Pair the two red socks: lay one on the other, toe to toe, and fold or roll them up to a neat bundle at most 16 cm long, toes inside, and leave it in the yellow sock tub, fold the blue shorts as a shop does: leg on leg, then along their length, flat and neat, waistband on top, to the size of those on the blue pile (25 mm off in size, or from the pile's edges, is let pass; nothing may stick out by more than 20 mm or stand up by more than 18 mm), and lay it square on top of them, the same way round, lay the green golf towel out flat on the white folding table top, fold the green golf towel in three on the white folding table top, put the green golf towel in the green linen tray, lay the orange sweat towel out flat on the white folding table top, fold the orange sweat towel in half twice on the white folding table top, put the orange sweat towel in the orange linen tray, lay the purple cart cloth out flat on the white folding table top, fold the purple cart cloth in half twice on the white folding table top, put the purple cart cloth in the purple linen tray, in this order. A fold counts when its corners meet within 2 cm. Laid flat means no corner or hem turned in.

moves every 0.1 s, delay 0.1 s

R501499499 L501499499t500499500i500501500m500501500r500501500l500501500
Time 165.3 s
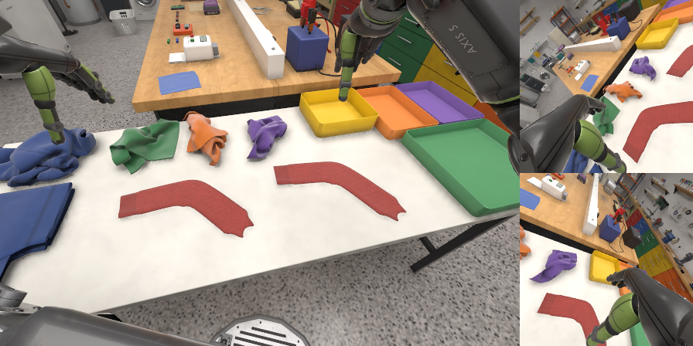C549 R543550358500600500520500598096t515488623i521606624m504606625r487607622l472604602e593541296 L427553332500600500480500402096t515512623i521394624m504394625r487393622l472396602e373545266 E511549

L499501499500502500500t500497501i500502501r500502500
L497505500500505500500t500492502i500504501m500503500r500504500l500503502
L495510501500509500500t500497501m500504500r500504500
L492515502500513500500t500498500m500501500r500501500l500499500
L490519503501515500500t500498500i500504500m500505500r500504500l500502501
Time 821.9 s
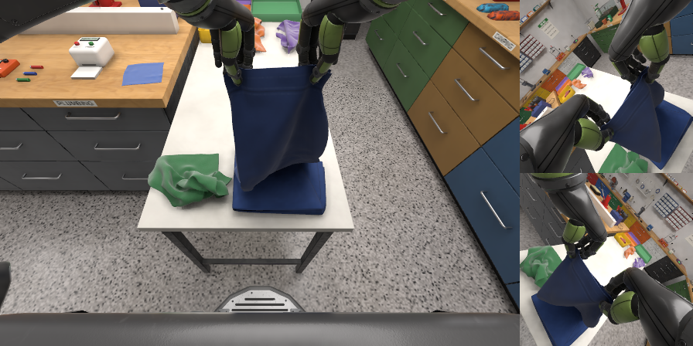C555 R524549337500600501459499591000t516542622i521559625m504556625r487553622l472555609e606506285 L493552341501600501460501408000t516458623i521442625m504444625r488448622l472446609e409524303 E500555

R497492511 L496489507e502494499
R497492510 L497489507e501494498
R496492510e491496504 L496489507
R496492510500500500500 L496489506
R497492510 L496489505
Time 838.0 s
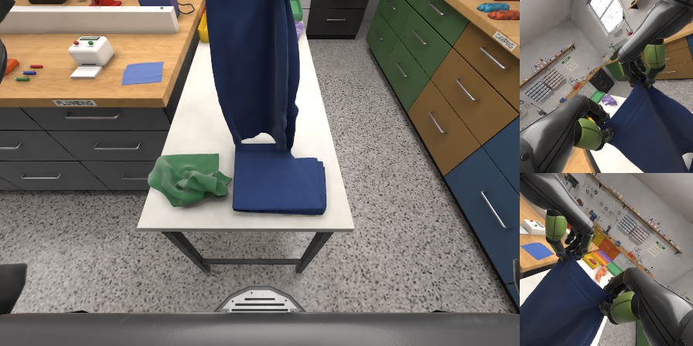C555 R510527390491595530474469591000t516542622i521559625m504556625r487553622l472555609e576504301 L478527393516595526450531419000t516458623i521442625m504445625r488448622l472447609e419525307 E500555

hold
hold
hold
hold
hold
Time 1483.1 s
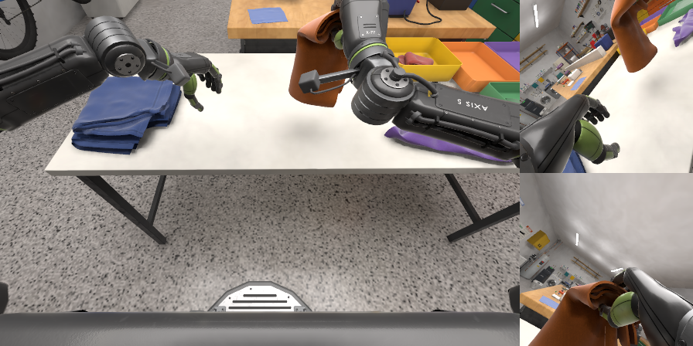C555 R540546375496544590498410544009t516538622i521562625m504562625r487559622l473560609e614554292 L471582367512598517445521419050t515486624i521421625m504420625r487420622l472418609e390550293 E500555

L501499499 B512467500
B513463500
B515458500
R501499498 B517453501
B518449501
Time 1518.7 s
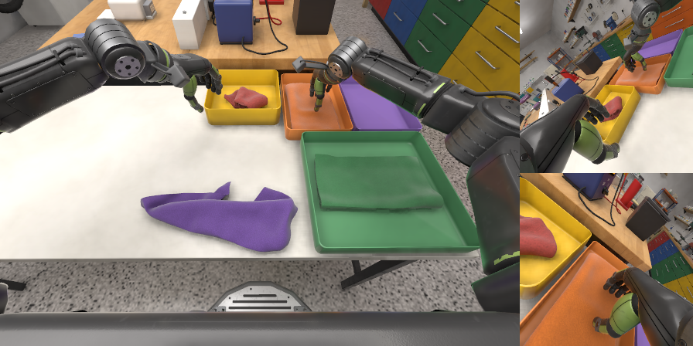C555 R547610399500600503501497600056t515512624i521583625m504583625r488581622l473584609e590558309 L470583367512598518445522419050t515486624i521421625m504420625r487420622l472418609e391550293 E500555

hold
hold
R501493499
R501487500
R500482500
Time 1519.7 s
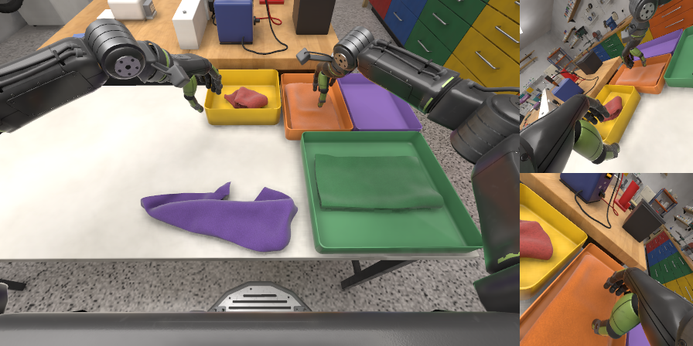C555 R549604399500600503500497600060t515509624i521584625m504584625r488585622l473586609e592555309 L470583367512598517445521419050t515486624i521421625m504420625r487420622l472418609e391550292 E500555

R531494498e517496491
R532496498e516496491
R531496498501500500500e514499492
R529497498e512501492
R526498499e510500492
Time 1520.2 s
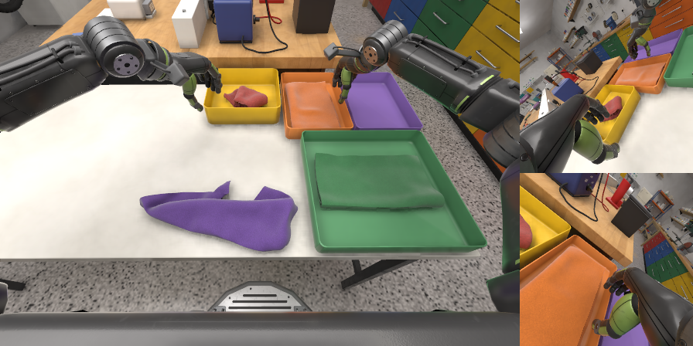C555 R566600399500600505500495600060t515509624i521584625m504584625r488585622l473586609e602554303 L470582367512598517445521419050t515486624i521421625m504420625r487420622l472418609e390549292 E500555

R525500498
R525499498
R525498498
R522499498
R518499498
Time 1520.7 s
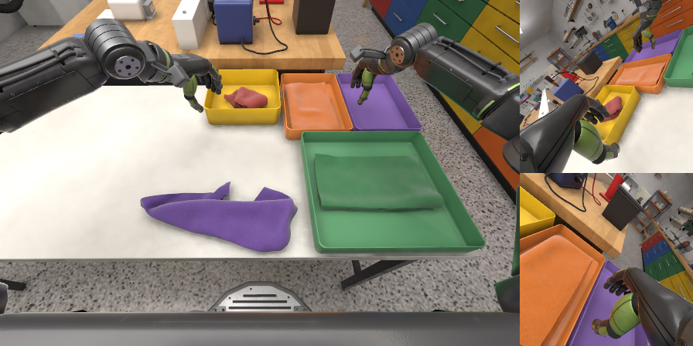C555 R579601399500600505500495600060t515509624i521584625m504584625r488585622l473586609e606554300 L470583367512598517445521419050t515486624i521421625m504420625r487420622l472418609e390550292 E500555

R513499498
R509499498
hold
R501498499
hold
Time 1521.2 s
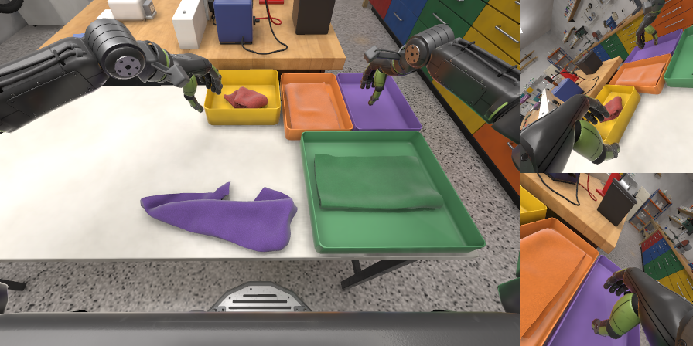C555 R586601398500600505500495600060t515509624i521584625m504584625r488585622l473586609e608555298 L470583367512598517445521419050t515486624i521421625m504420625r487420622l472418609e390550292 E500555

hold
hold
hold
R499499499
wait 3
R494499498m500501500l500501500
R488499498500499500500t500499500i500501500m500502500r500501500
R483499498l500501500
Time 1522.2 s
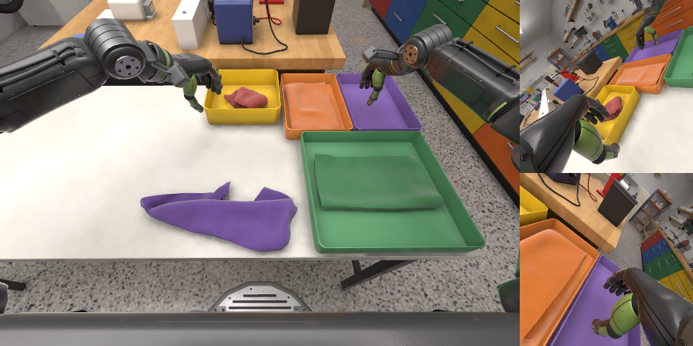C555 R584601398500600505500495600060t515509624i521584625m504584625r488585622l473587609e608555298 L470583367512598517445521419050t515486624i521421625m504420625r487420622l472418609e390550292 E500555

R479499498t500498500i500502500r500502500l500501500
R475499498t500499500i500501500
R474499498t500499500i500501500m500501500l500501500e491497507
R474499497
R474498497
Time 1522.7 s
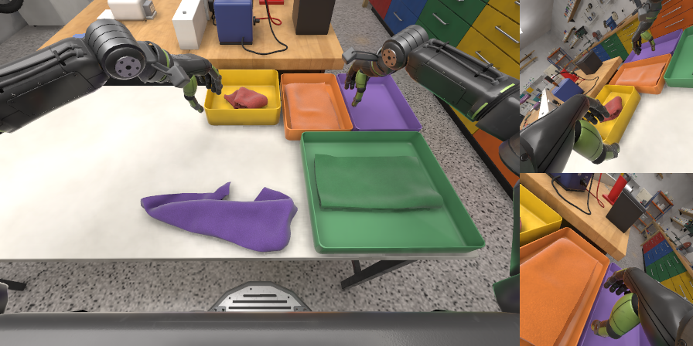C555 R571602398500600505500495600063t515508624i521586625m504586625r487587622l472589609e605555301 L470583367512598517445521419050t515486624i521421625m504420625r487420622l472418609e390550292 E500555

R473500497
R471501498
R471502498499500500500
R470503497
R472505497499500500500
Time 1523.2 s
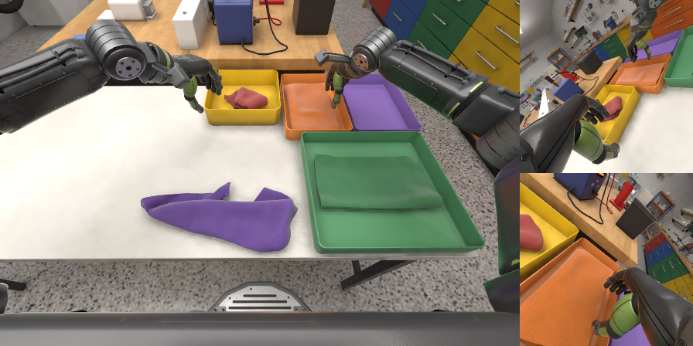C555 R556603397500600505500495600064t515508624i521586625m504586625r487587622l472589609e599555305 L470583367512598517445521419050t515486624i521421625m504420625r487420622l472418609e390550292 E500555

R476507497e486501508
R484510498e490502505
R489513498499499500500e492505503
R494517498
R496518499
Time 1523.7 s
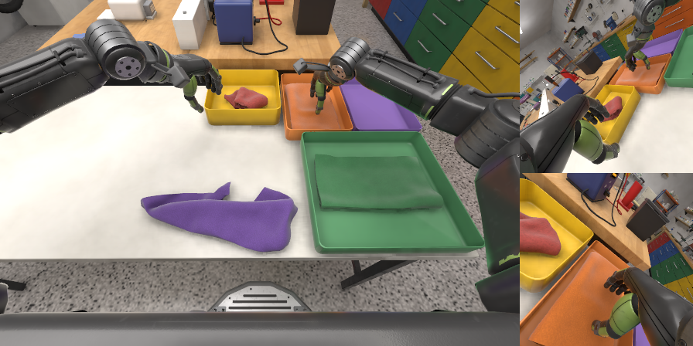C555 R546609396500600503499497600064t515508624i521586625m504586625r487587622l472589609e593557308 L470583367512598517445521419050t515486624i521421625m504420625r487420622l472418609e391550292 E500555

R498515500
R500510500
R500504499
hold
hold
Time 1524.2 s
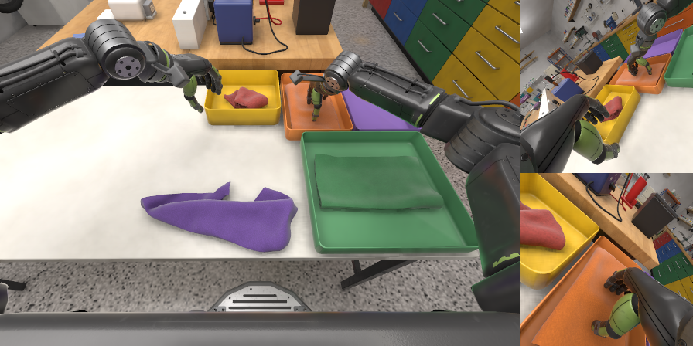C555 R545615396500600503499497600064t515508624i521586625m504586625r487587622l472589609e591560308 L470583367512598517445521419050t515486624i521421625m504420625r487420622l472418609e391550292 E500555

hold
hold
R501499499
R502499499
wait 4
R500499499
R500500499
hold
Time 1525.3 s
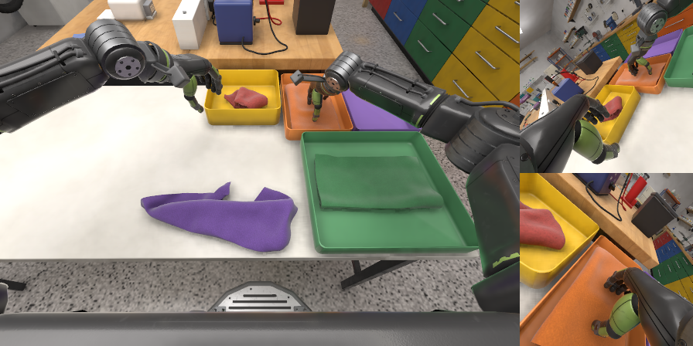C555 R546615396500600503499497600064t515508624i521586625m504586625r487587622l472589609e592560308 L470583367512598517445521419050t515486624i521421625m504420625r487420622l472418609e391550292 E500555

R500500499
hold
R500500499
hold
R500500499
hold
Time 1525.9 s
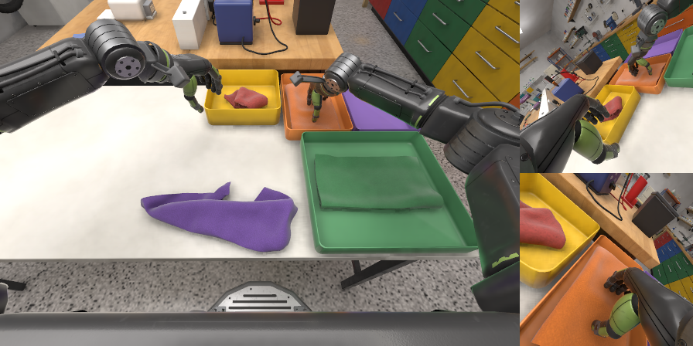C555 R545616396500600503499497600064t515508624i521586625m504586625r487587622l472589609e591561308 L470583367512598517445521419050t515486624i521421625m504420625r487420622l472418609e391550292 E500555

R501500499
hold
hold
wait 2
R502499498500501500500
R503500498
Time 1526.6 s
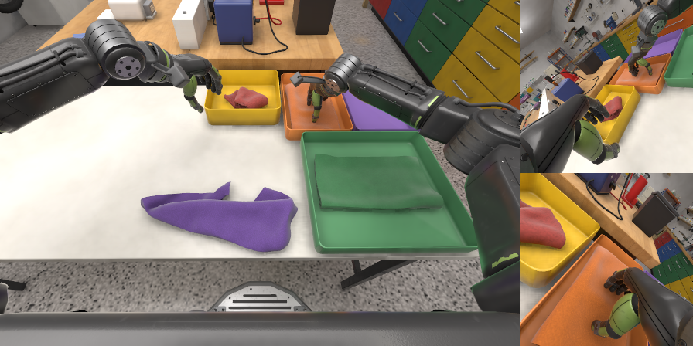C555 R546616396500600503499497600064t515508624i521586625m504586625r487587622l472589609e591561308 L470583367512598517445521419050t515486624i521421625m504420625r487420622l472418609e391550292 E500555

R504500497
R505500497
R506500496500501500500
R506500496
R506500497
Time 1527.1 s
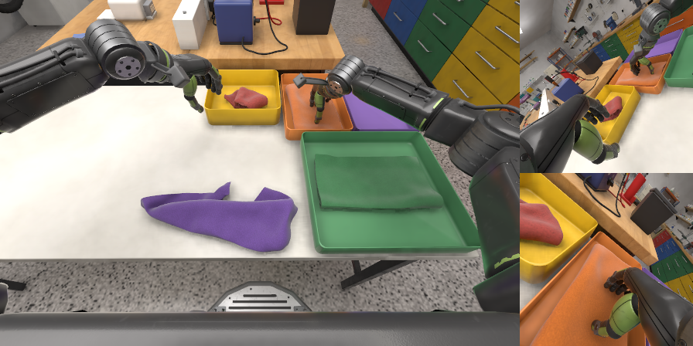C555 R548617395500600503500497600064t515508624i521586625m504586625r487587622l472589609e593561307 L470583367512598517445521419050t515486624i521421625m504420625r487420622l472418609e391550292 E500555

R506500497500501500500
R506500496
R506500496t499499500
R506500496500501500500
R506500497t499499501m500500501
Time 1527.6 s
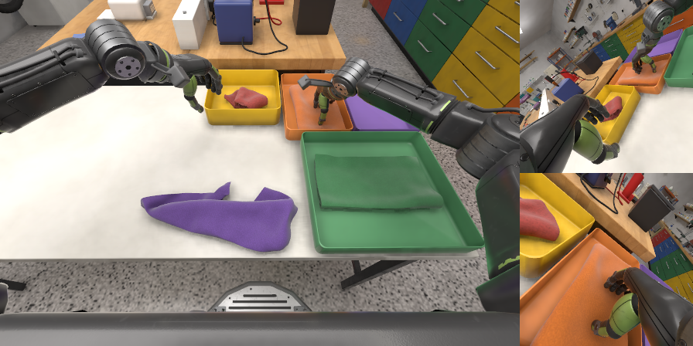C555 R551617394500600503502497600064t515508624i521586625m504587625r487587622l472589609e596561306 L470583367512598517445521419050t515486624i521421625m504420625r487420622l472418609e391550292 E500555

R505500497
R504500497
hold
R502500498t500501499i500498500m500499499r500494500l500494500
Rt500506499i500495500m500498499
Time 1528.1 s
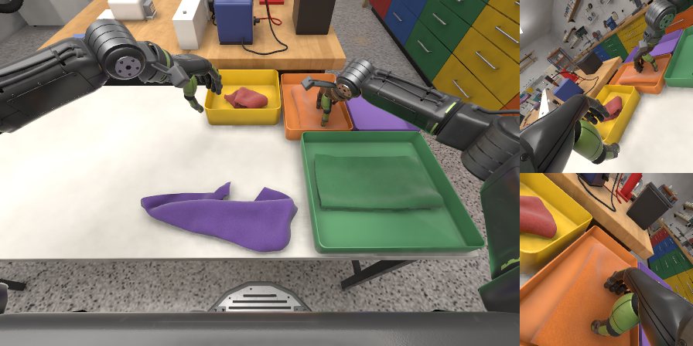C555 R553617393500600503502497600064t515508625i521586625m504587626r487587622l473589609e598561305 L470583367512598517445521419050t515486624i521421625m504420625r487420622l472418609e391550292 E500555

Rt500510499i500493500m500496499
Ri500493500m500495500r500496500l500497499
Rt500506500i500494500m500495500r500495500l500496500
Ri500495500m500495500r500494500l500494500
Rt500503500i500495500m500496500r500494500l500495500
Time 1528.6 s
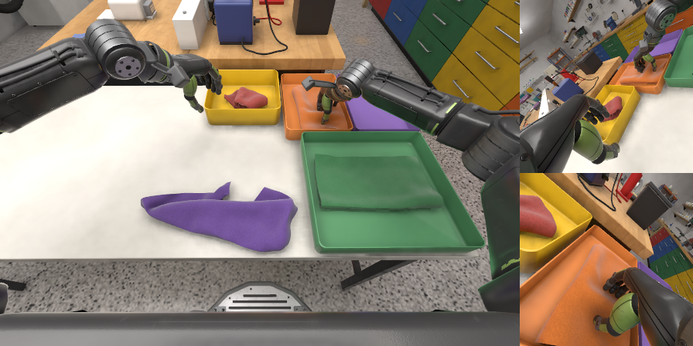C555 R553617393500600502502498600050t515516624i521579625m504581625r488578622l473580609e598561305 L470583367512598517445521419050t515486624i521421625m504420625r487420622l472418609e391550292 E500555

R500497499m500496500l500496500
R500493499t500502500r500497500l500497500
R500487499m500497500r500497500l500497500
R500482499i500498500r500497500l500497500
R500479499t500496500i500505500m500503500r500507500l500508500
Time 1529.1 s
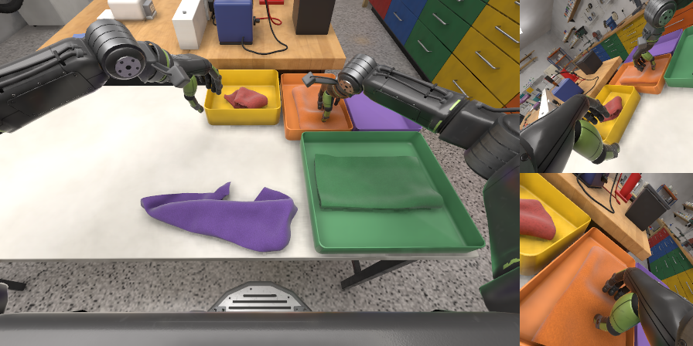C555 R553614393500600502502498600043t515518624i521575625m504576625r488572622l472574609e598560305 L470583367512598517445521419050t515486624i521421625m504420625r487420622l472418609e390550292 E500555

R500480499t500490500i500512500m500510500r500514500l500516500
R500503499r500514500
Rr500509500
hold
hold
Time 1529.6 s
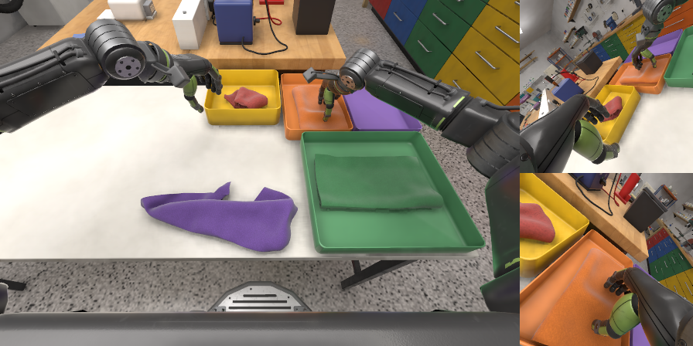C555 R553612393500600502502498600063t515508624i521586625m504586625r487586622l472589609e598560305 L470583367512598517445521419050t515486624i521421625m504420625r487420622l472418609e390550292 E500555

hold
R500493498
R500488499
R501484499
R501483498
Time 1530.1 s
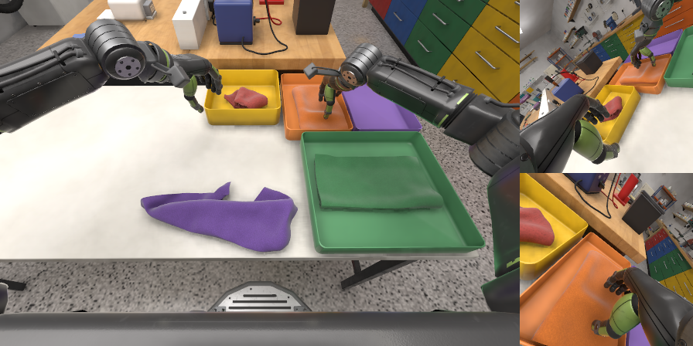C555 R553608392500600502502498600063t515508624i521586625m504586625r487587622l472589609e599559305 L470583367512598517445521419050t515486624i521421625m504420625r487420622l472418609e390550292 E500555

R503485499
R505490500
R509492500
R511491500
R514492501
